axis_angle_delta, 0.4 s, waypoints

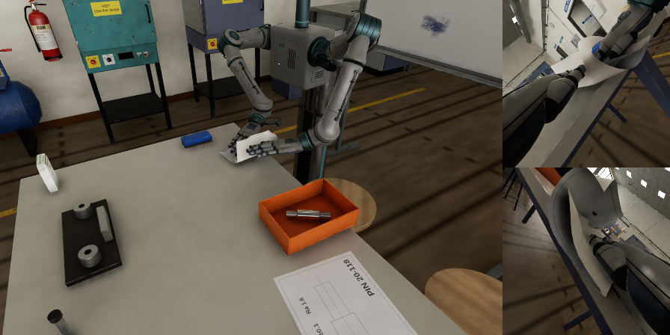R 528 228 829, 38 14 -91, 77 49 40, 25, tips 49 105 74, 27 141 91, 4 150 97, -18 142 92, -40 120 81. L 514 359 862, 34 -22 -91, -71 57 -41, 26, tips 55 -104 74, 27 -141 91, 4 -150 97, -18 -142 92, -39 -120 81. Camera 1102 1032 1492, -48 -65 -59, -80 60 -2

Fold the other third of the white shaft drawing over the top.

right position: 1.3 -0.3 -0.6; rotation: -0.72 0.68 -0.13 1.3; gripper: 2.5; thumb: 0.2 -0.1 0.2; index: -0.1 -0.3 0.4; middle: 0.0 0.1 -0.1; ring: 0.0 -0.1 0.0; little: -0.1 0.1 -0.1
left position: 1.4 -0.8 -0.6; rotation: -0.04 0.99 0.14 0.1; gripper: 2.7; thumb: 0.0 0.0 0.0; index: 0.0 0.0 0.0; middle: 0.0 0.1 0.1; ring: 0.1 0.0 0.1; little: 0.0 0.1 0.1
